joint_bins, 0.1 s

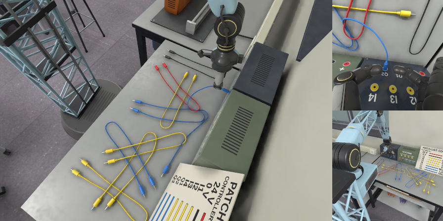R joints -7 70 -3 79 5 19 -86, 875 66 100, 21 0 -98, 3 100 0, 24, tips 0 -24 157, 30 124 158, 0 23 160, -30 119 162. Torso joints 855. Camera 811 -469 712, -15 44 -89, 93 37 3

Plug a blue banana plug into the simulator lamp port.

134 124 131 134 126 127 124 42 128 128 128 128 128 128 128 128 128 128 128 128 128
